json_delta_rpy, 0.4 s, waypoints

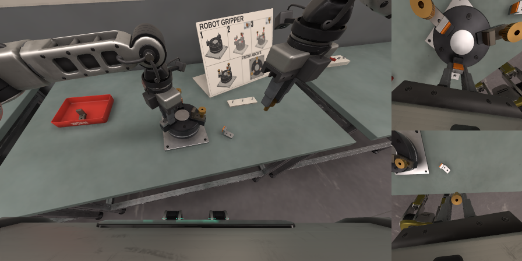R 361 -189 1072, 0 0 -100, 39 -92 0, 24. L 389 89 969, 0 0 -100, -74 -67 0, 21. Base. Head 0 55. Camera 112 0 1292, 57 0 -82, 0 -100 0

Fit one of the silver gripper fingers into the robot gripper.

{"right": {"position": {"x": 0.0, "y": 0.0, "z": 0.2}, "grip": 0.16}, "left": {"position": {"x": 0.0, "y": 1.0, "z": -6.9}, "rotation": {"roll": 0.0, "pitch": 0.1, "yaw": 0.0}, "grip": 0.00}}
